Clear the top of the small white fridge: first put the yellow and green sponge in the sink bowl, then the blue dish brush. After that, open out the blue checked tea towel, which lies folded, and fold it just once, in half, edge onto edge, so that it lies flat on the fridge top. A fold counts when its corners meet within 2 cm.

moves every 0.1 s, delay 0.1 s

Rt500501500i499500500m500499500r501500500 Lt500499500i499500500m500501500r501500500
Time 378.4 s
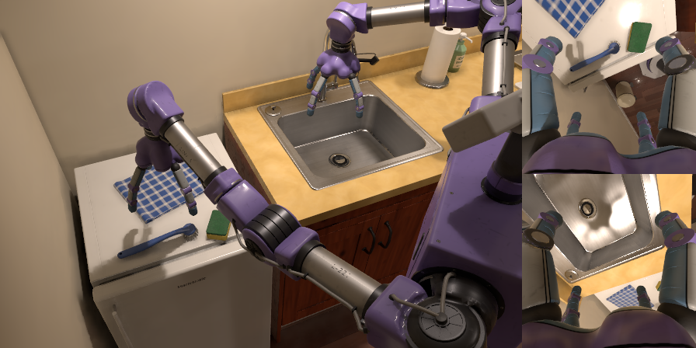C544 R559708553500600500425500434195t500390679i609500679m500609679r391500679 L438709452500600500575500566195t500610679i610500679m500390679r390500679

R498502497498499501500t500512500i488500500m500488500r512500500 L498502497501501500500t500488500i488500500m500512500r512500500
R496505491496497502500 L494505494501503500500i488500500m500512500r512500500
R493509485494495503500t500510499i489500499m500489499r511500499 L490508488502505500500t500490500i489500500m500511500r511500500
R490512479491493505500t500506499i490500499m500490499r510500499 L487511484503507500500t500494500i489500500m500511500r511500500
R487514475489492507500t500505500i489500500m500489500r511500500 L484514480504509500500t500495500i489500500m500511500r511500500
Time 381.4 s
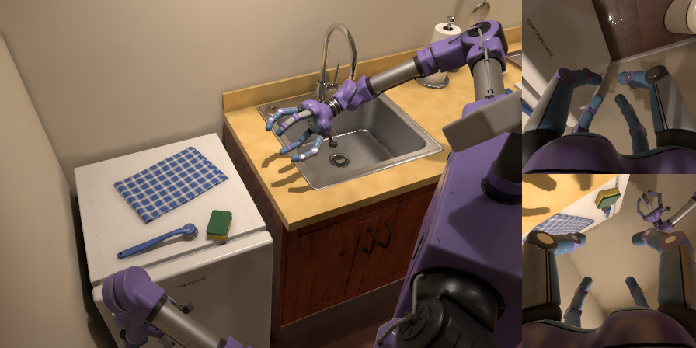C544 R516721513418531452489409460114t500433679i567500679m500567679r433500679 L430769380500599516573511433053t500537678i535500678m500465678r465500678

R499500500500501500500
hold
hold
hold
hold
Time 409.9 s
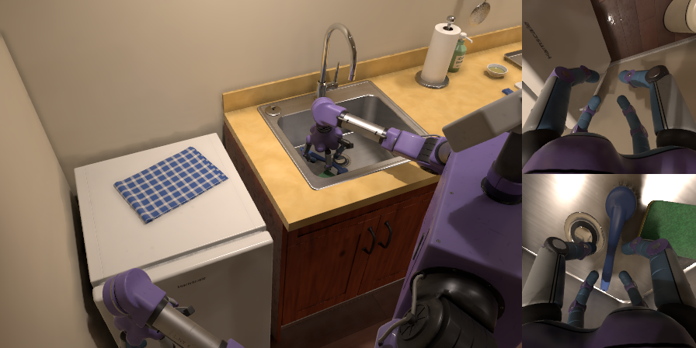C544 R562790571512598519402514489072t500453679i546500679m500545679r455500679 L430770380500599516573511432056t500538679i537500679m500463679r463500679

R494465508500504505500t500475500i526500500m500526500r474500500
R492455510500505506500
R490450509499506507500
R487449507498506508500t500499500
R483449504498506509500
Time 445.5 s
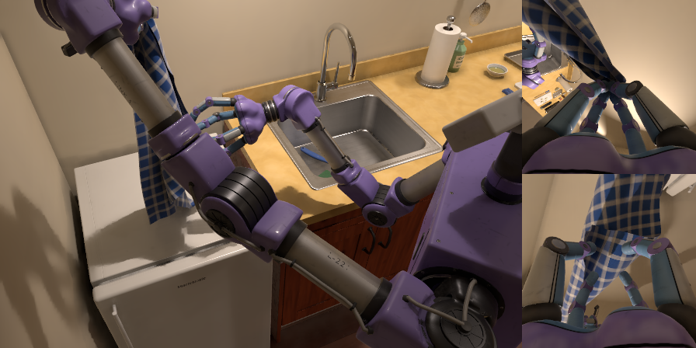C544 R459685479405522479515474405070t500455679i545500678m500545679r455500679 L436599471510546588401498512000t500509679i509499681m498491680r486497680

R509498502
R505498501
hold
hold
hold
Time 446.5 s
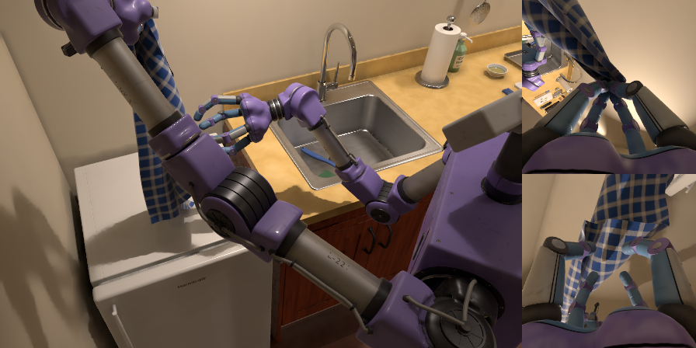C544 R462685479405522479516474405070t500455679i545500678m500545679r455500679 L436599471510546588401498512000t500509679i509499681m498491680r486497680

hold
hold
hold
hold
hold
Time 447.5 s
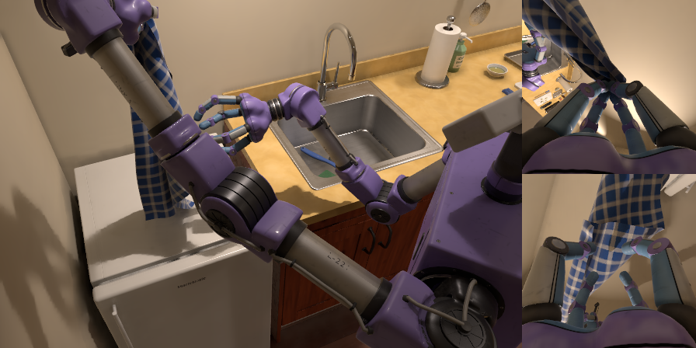C544 R462685479405522479516474405070t500455679i545500678m500545679r455500679 L436599471510546588401498512000t500509679i509499681m498491680r486497680

hold
hold
hold
hold
hold
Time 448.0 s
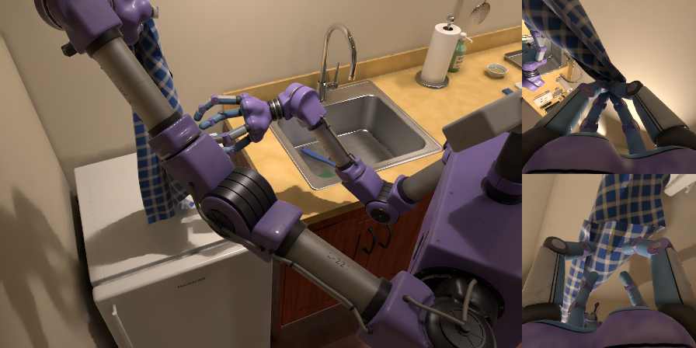C544 R462685479405522479516474405070t500455679i545500678m500545679r455500679 L436599471510546588401498512000t500509679i509499681m498491680r486497680

hold
hold
hold
hold
hold
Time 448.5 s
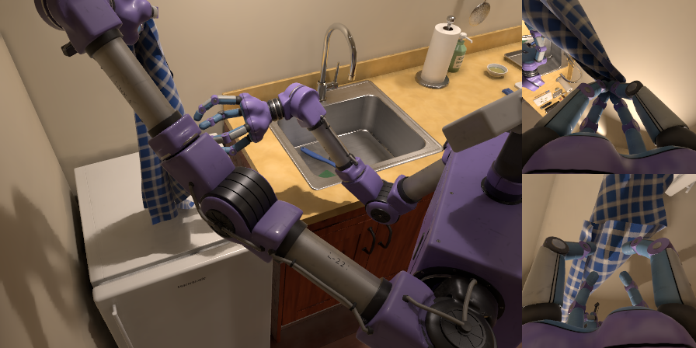C544 R462685479405522479516474405070t500455679i545500678m500545679r455500679 L436599471510546588401498512000t500509679i509499681m498491680r486497680

hold
hold
hold
hold
hold
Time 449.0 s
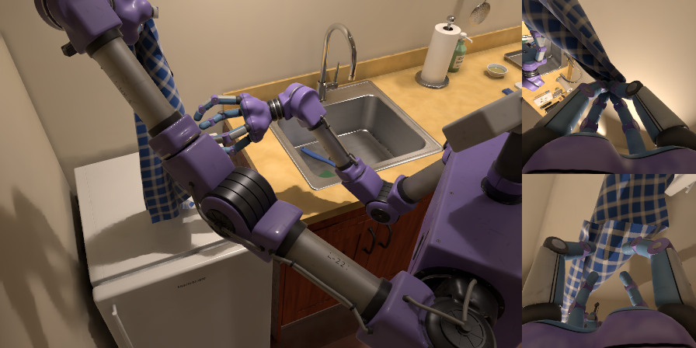C544 R462685479405522479516474405070t500455679i545500678m500545679r455500679 L436599471510546588401498512000t500509679i509499681m498491680r486497680

hold
hold
hold
hold
hold
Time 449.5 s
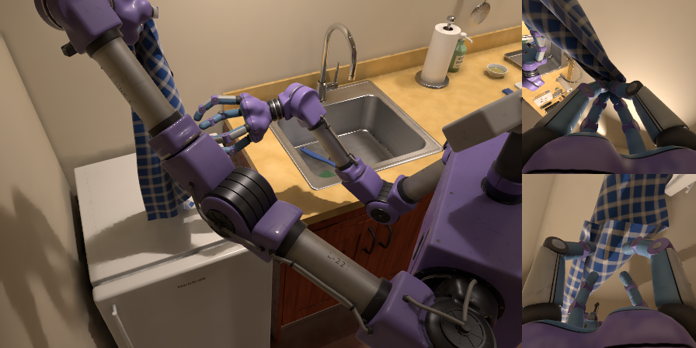C544 R462685479405522479516474405070t500455679i545500678m500545679r455500679 L436599471510546588401498512000t500509679i509499681m498491680r486497680

hold
hold
hold
hold
hold
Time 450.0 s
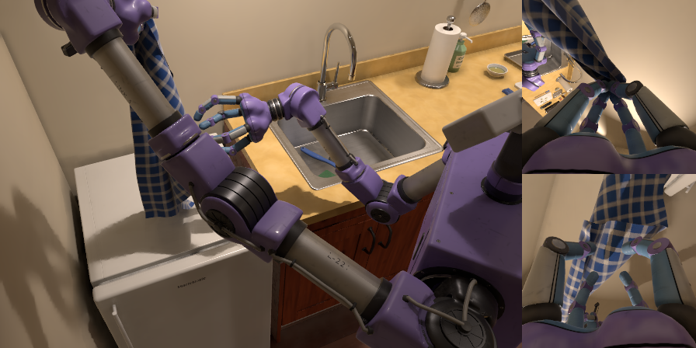C544 R462685479405522479516474405070t500455679i545500678m500545679r455500679 L436599471510546588401498512000t500509679i509499681m498491680r486497680

hold
hold
hold
hold
hold
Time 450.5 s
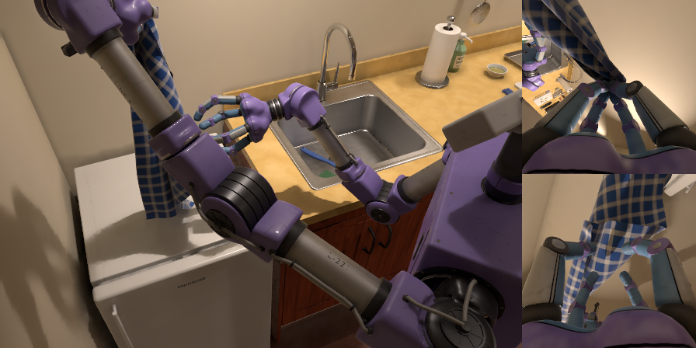C544 R462685479405522479516474405070t500455679i545500678m500545679r455500679 L436599471510546588401498512000t500509679i509499681m498491680r486497680

hold
hold
hold
hold
hold
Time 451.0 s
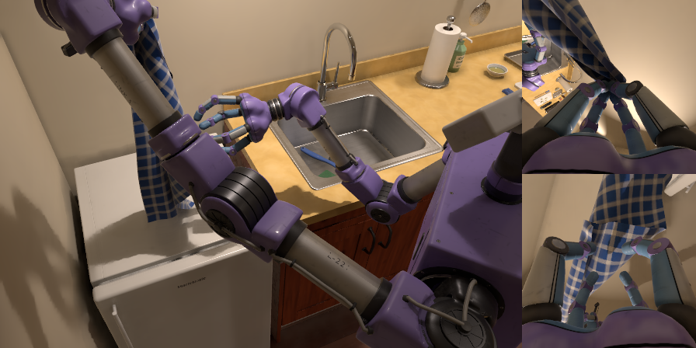C544 R462685479405522479516474405070t500455679i545500678m500545679r455500679 L436599471510546588401498512000t500509679i509499681m498491680r486497680

hold
hold
R499503505494503502500t500511500i490500500m500489500r510500500
R497506509488506505500t500512500i489500500m500488500r512500500
R496509511486508506500t500512500i489500500m500488500r512500500
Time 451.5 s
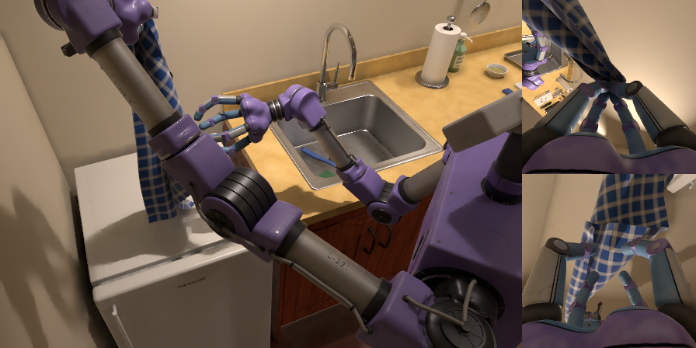C544 R462685481404519480513469406060t500460679i541500679m500540679r459500679 L436599471510546588401498512000t500509679i509499681m498491680r486497680

R495509511485509506500i495500500m500494500r505500500
R495509511484509506500t500504500i495500500m500495500r505500500
R495508511484509506500t500503499i497500499m500496499r504500499
R495508510485509506500t500508497i489500496m500488495r512500495
R495508510485509506500t500501500i498500500m500499500r502500500
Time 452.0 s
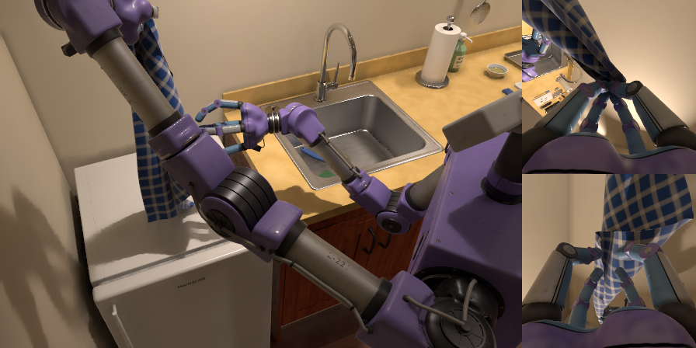C544 R459689487400504492504444417039t500471678i531500678m500530679r470500678 L436599471510546588401498512000t500509679i509499681m498491680r486497680

R495507510486508505500t500498501m500502501r499500501
R496506508488507504500
R498504505493504503500
hold
R500501500500501500500
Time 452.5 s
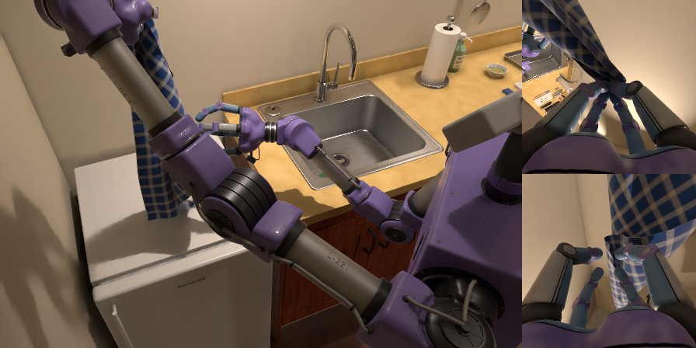C544 R457692491400496503501429429039t500470679i529500678m500529679r471500678 L436599471510546588401498512000t500509679i509499681m498491680r486497680

hold
hold
hold
hold
hold
hold
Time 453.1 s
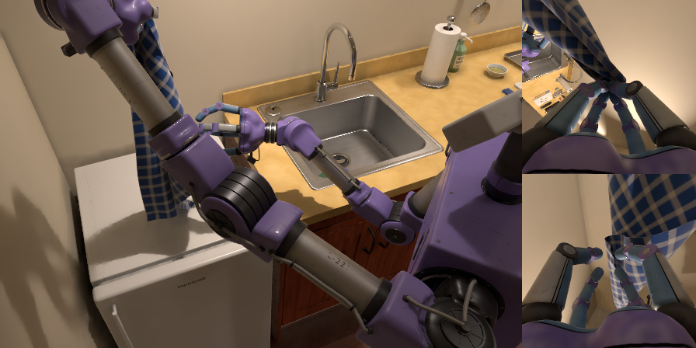C544 R457692491400496503500429429040t500470679i529500678m500529679r471500678 L436599471510546588401498512000t500509679i509499681m498491680r486497680

hold
hold
hold
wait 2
R495499500
R490499500
